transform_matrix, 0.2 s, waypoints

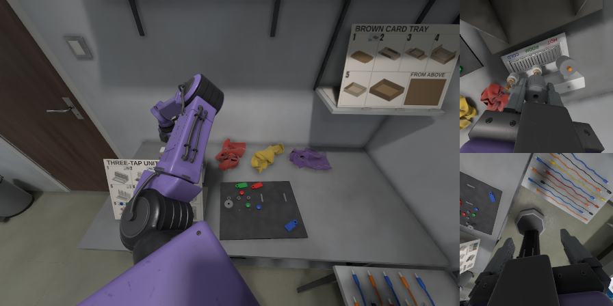R 392 -161 493, 0 0 -100, 0 -100 0, 94. L 237 712 207, 0 0 -100, -35 94 0, 40. Base. Head 53 45. Camera 99 65 783, 42 56 -71, 80 -60 0
right matrix: 1.000 0.002 0.001 0.392 0.002 -1.000 0.001 -0.161 0.001 -0.001 -1.000 0.493; gripper: 0.094
left matrix: -0.935 -0.354 -0.003 0.237 -0.354 0.935 0.002 0.712 0.002 0.003 -1.000 0.207; gripper: 0.040
base: 0.000 0.000 0.000
head: 0.928 0.791

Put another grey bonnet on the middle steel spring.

right matrix: 1.000 0.001 0.001 0.392 0.001 -1.000 0.001 -0.161 0.001 -0.001 -1.000 0.492
left matrix: -0.936 -0.353 -0.002 0.237 -0.353 0.936 0.002 0.713 0.002 0.002 -1.000 0.196; gripper: 0.032
